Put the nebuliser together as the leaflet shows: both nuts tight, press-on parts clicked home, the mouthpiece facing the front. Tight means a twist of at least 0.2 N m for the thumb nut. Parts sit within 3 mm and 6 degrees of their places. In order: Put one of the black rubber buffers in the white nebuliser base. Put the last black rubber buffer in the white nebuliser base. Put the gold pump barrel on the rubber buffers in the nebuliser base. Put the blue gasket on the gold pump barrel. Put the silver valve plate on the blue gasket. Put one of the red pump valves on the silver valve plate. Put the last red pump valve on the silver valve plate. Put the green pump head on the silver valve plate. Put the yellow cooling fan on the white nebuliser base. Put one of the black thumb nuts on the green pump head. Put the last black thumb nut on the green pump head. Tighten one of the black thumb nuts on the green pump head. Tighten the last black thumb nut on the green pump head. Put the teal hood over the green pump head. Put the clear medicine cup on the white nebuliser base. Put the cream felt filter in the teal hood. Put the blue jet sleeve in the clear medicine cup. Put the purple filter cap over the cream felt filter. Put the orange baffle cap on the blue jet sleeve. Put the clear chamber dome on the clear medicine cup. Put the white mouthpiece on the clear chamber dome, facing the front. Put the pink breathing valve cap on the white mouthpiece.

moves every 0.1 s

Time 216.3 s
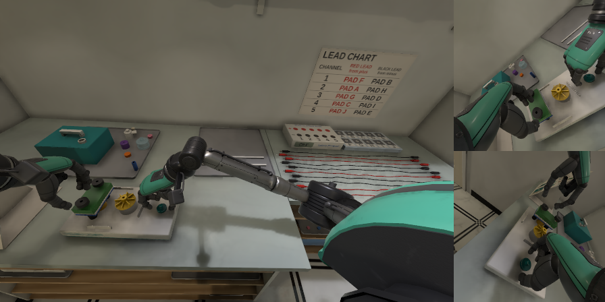C538 R457605317498600499400498499029t515516624i515577625m506543574r490540566l478539560e562579307 L414582310500600500499500400038t515479624i524427625m506426625r490460566l478461560e388565211 E469533

Ri500501500
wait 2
L500507502t500497500i500503500m500504500
R501509500i500501501 L499514502i500501500m500502500r500500499l501500499
L499517501t501488498i499505499m500506498r500500498l501500498
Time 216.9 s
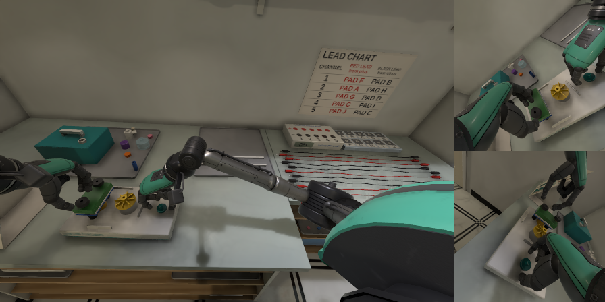C538 R457605317498600499400498499029t515516624i515577625m506543574r490540566l478539560e562579307 L413585310500600500499500400034t515477624i524428625m506429625r490460566l478461560e388565211 E469533

L498514501501499500500t500501500i499500500m500501500r500500499l501500500
Rt500501501 L491509504t500493499i500504500m500505499r500500499l500500499
Ri500502500 L484504505t499504501i501500501m500500501r500500501l500500501
L484500497t500498500i500501500m500501500
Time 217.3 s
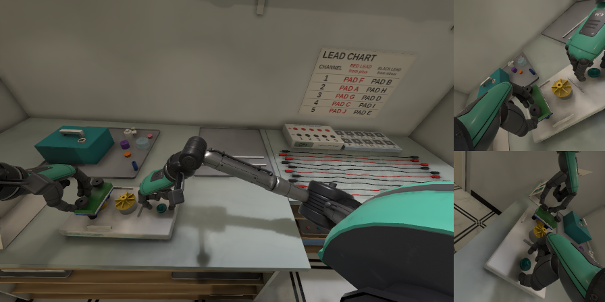C538 R457605317498600500400498499029t515517625i515577626m506543574r490540566l478539560e562579307 L410589311500600501500501400026t515472624i524431625m506433625r490460565l479461559e388566209 E469533

L493500487t500503501m500498501
R500509500 L518500488
R501508500i500502500 L538500497
Rt500501500 L535501509499501500500
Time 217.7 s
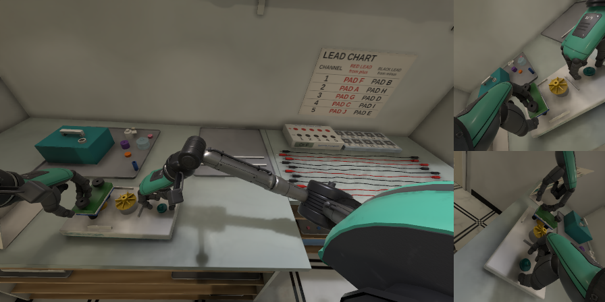C538 R457605317499600499400499499029t515515625i515576625m506543574r490540566l478539560e562579307 L415589308500600501501501400034t515475624i523426626m506426627r490460566l479461560e389567207 E469533

L513501516t500501500i501506500
Rt500501499i500503500 L482500514i501501500m500504499
Ri500502501 L464501505m500501499
L468500492
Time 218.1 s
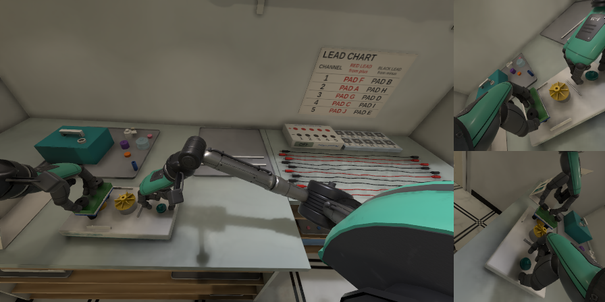C538 R457605317498600499400498499029t515517624i515578625m506543574r490540566l478539560e561579307 L411589312500600500500500400032t517478625i524431625m506431625r490460566l479461560e389567211 E469533

R500508500 L487500484
L519500487
Rt500501500 L540500496
L535501508
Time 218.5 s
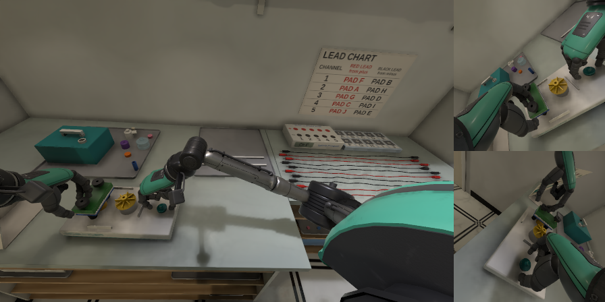C538 R457605317497600499400497499029t515516624i515576626m506543574r490540566l478539560e562579307 L415589308499600501501501400035t515476625i524427626m505425626r490460566l479461560e389567207 E469533

L513501516i499505499m501506499
Ri500504500 L481500515i500501500
Rt500500501 L464501506m500501500
R500509500 L468501492
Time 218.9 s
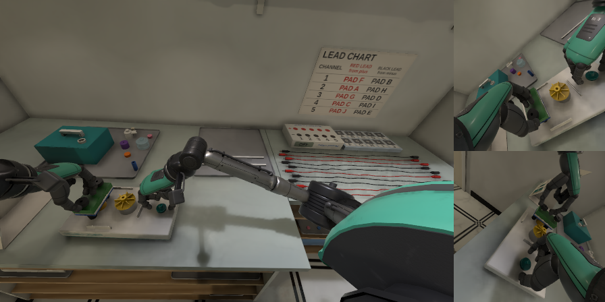C538 R457605317497600499400497499029t515517624i515577625m506543574r490540566l478539560e562579307 L411589312500600500500500400032t517478625i524431625m506431625r490460566l479461560e389567211 E469533

L487501484
L519501486
Rt499500500i499504500 L540500496
L535501509i500507499
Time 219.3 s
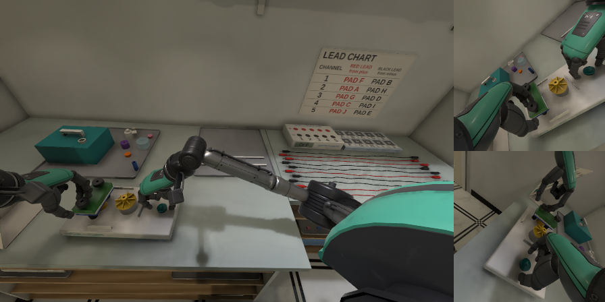C538 R457605317498600499400498499029t515516625i515577625m506543574r490540566l478539560e562579307 L415589308499600501501501400036t515476625i524426626m505425626r490460566l479461560e389567207 E469533

L513501516
R501508500 L481500514e498494507
L464501506i500499500
Ri500502501 L468501492i500499500
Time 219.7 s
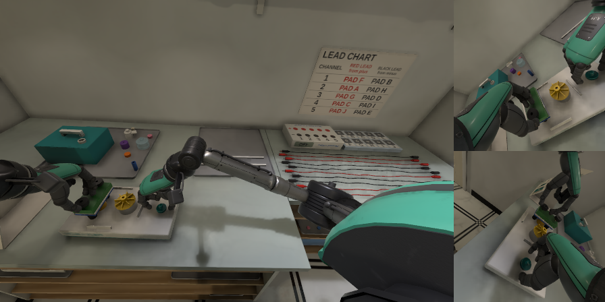C538 R457605317498600499400498499029t515517624i515578625m506543574r490540566l478539560e561579307 L411589312499600500500500400031t516478625i524431625m506431625r490460566l479461560e389566210 E469533

L488500484
Rt500499501 L519500487
L540500497
L536501509i501507499
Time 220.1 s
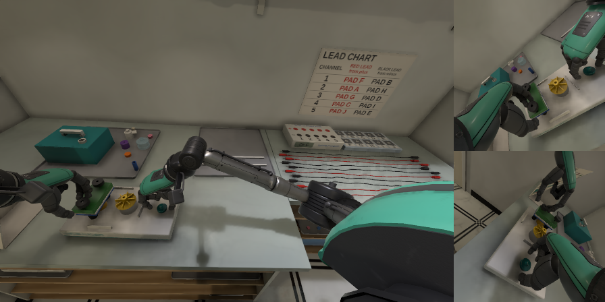C538 R457605317498600499400498499029t515516625i515576626m506543574r490540566l478539560e562579307 L415589308499600501501501400035t515476624i524426626m505425626r490460566l479461560e389567207 E469533

L513501516
L481500514i500501500
Rt500498500 L464501505
L468501492
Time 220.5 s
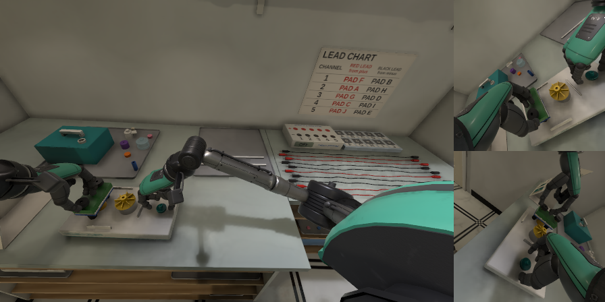C538 R457605317498600499400498499028t515517625i515577626m506543574r490540566l478539560e561579307 L412589312500600500500500400032t516478625i524431625m506431625r490460566l479461560e389567211 E469533

L487501484
Ri500504500 L519500487
Rt500499500 L540500497
L536501509
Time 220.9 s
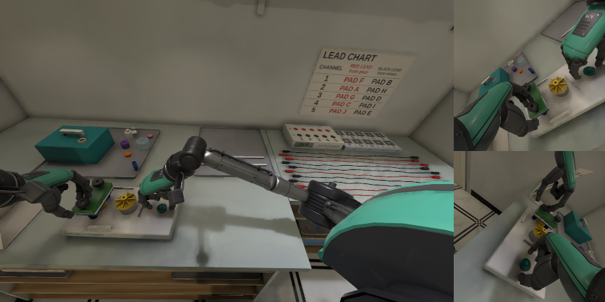C538 R457605317498600499400498499029t515516625i515576625m506543574r490540566l478539560e562579307 L415589308499600501501501400035t515476625i524426626m505426626r490460566l479461560e389567207 E469533

L513501516i500506499
Rt499499499i499504500 L481500514i500501500
L464501505
L469501492
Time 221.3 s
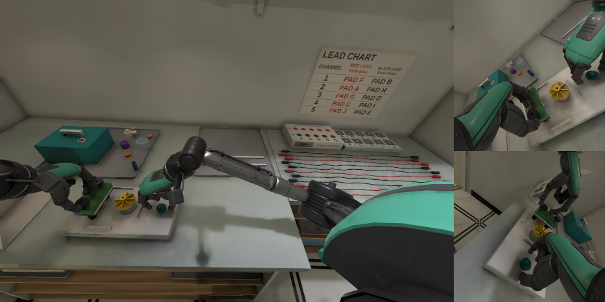C538 R457605317498600499400498499029t515517624i515578625m506543574r490540566l478539560e561579307 L411589312500600500500500400032t517478625i524431625m506431625r490460566l479461560e389567211 E469533

R500509500t500498500 L487501484
Rt500499501 L519501487
L539500497
L535501509
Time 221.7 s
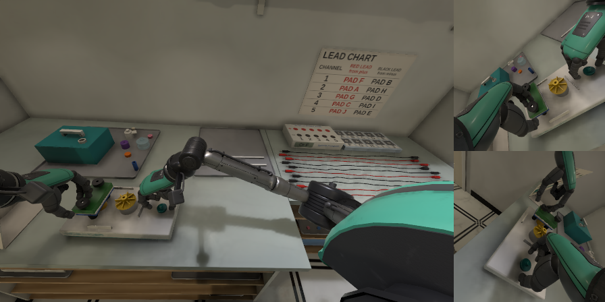C538 R457605317498600499400498499030t515515624i515577625m506543574r490540566l478539560e562579307 L415589308499600501500501400035t515476625i524427626m505426626r490460566l479461560e389567207 E469533

L513501516i500506499
Ri500504501 L482500514i500501500
R500508501 L464501505
L468501492
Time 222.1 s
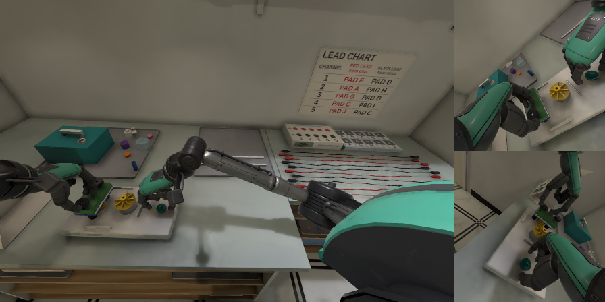C538 R456605317498600499400498499029t515517624i515578625m506543574r490540566l478539560e561579307 L411589312500600500500500400032t517478625i524431625m506431625r490460566l479461560e389567211 E469533

L487501484e492492479
L519501487
R502509500 L540500497
Rt500500501 L536501509
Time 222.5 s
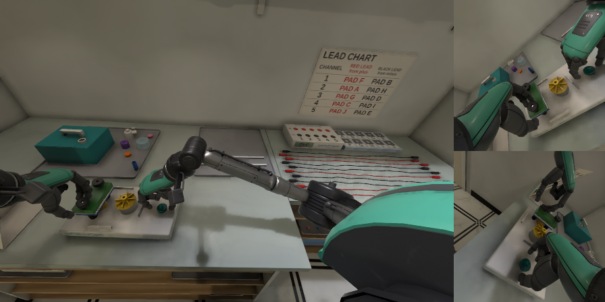C538 R457605317498600499400498499030t515515624i515576625m506543574r490540566l478539560e562579307 L415589308499600501501501400035t515476625i524426626m505426626r490460566l479461560e389567207 E469533

L513501516i500506499
L481500514i500501500
Ri500503500 L464501507
R500509500 L470501502
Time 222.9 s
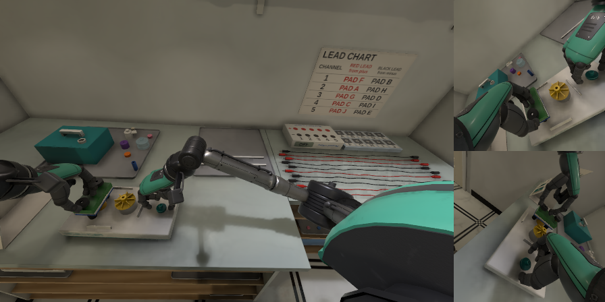C538 R457605317498600499400498499029t515517625i515578626m506543574r490540566l478539560e561579307 L411589312500600500500500400032t516478625i524431626m506431625r490460566l479461560e389567211 E469533

Rt500498500
Rt500498500i500503500
Ri500503500
Rt500498500 L500500501
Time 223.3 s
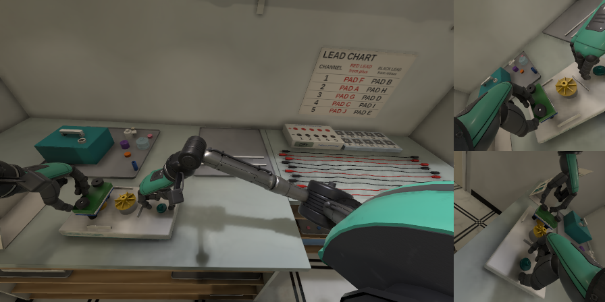C538 R457605317498600499400498499029t515517625i515579625m506543574r490540566l478539560e561579307 L408589312500600501500501400030t515476625i524431626m506431625r490460566l479461560e388566210 E469533

Ri500502500
hold
Ri500501501 L499500502
R501508500t500498500
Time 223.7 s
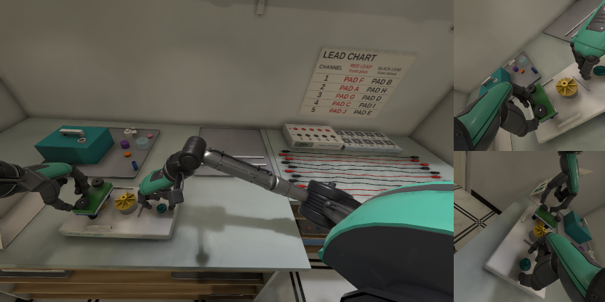C538 R457605317498600499400498499030t515516624i515578625m506543574r490540566l478539560e561579307 L408589312500600501500501400030t515476625i524431626m506431625r490460566l479461560e389566210 E469533

hold
L500501501
R501509500
L499501495
L497500486
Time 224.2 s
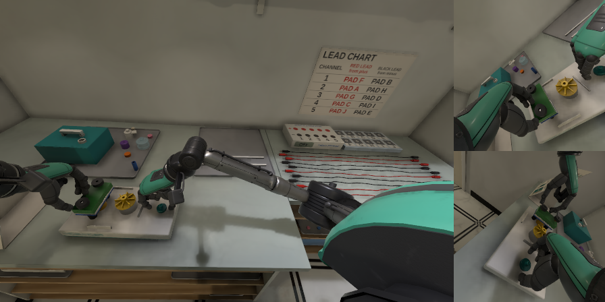C538 R456605317497600499400497499030t515516624i515577626m506543574r490540566l478539560e562579307 L408589312500600501500501400030t515476625i524431626m506431625r490460566l479461560e388566209 E469533

L508500484
Ri499502499 L532501491
L539501503499501499500
L525501514i500508499
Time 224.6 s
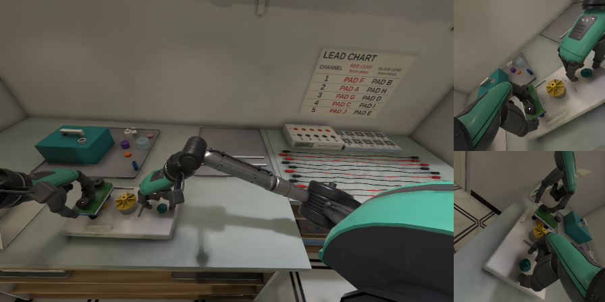C538 R457605316498600499400498499030t515515624i515577625m506543574r490540566l478539560e562579307 L417589308500600501500501400034t515476625i524429626m506426626r490460566l479461560e389567208 E469533

Rt500500501 L496501516i500502499
Rt500503500i500497500 L469501511
Rt500506500i501492500m500500497r500501498l501501498 L463501498
Rt500507499i501491499r500500497 L475500487
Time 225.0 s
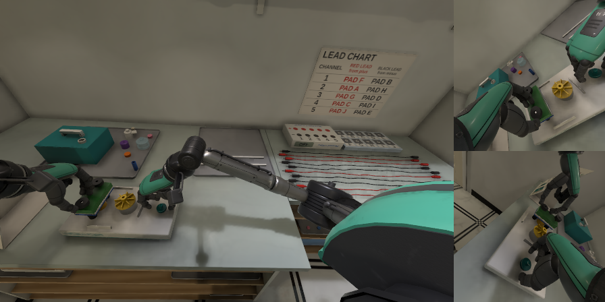C538 R457605317499600499400499499030t515516624i514578625m506543573r490540565l479539559e561579307 L410589312500600500499500400031t516477625i524431625m506431625r490460566l479461560e389567210 E469533

Rm500500497r500500497l501500497 L503501484
Rt501507499i501495500m500500497r500500497l500500498 L533500491
Rt500505500i500500501m500500497r500500497l500500498 L540500503i500502500
Rt500503500i500502501m500500497r500501498l500500498 L525501514i500508499
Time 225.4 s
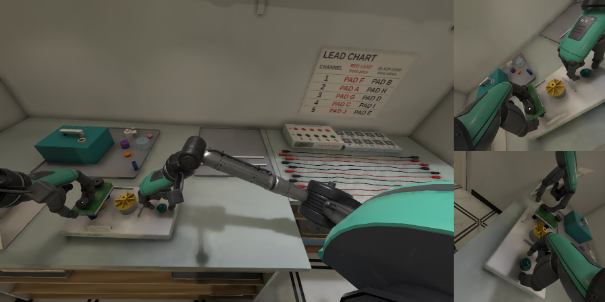C538 R457605316499600499400499499025t515518624i516571624m506544569r490540561l479540556e562579307 L417589308500600501500501400034t515476624i524429625m506426626r490460566l479461560e389568208 E469533

Rt500502500i500504501m500500499l500501499 L496501516i500502500
Rm500500501r500501501 L469501511
Rt500499501i500504501m500500502r500500502l500500501 L463501499
Rm500500503l501499502 L475500487
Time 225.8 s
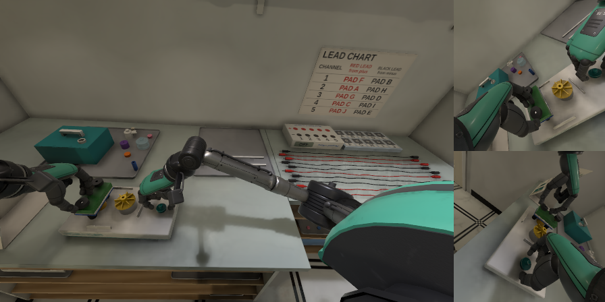C538 R457605317498600499400498499024t515518624i516571625m506543569r490541561l478540555e561579307 L410589312500600500499500400032t516478625i524431625m506431625r490460566l479461560e389567210 E469533

Rr500500502 L502501484
Rm500500502r500500502l501500502 L532501490
Rl500500501 L540500503
Rm500500501l500500501 L525501514i500508499e506503520
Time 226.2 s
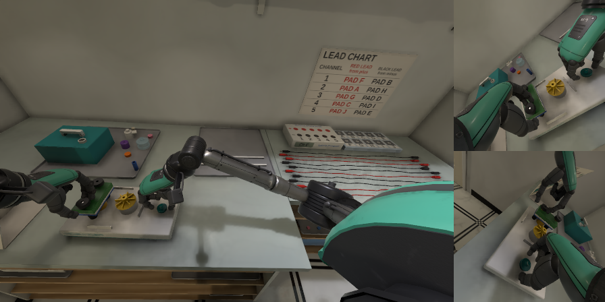C538 R457605317499600499400499499025t515517624i516571625m506543572r490541564l479540558e562579307 L417589308500600501500501400034t515476625i524429626m506426626r490460566l479461560e390568208 E469533

Rm500500501r500500501 L497501516i500502500
Rt500499500i499504500 L469500511
R500508500m500500501 L464501499
L475500487
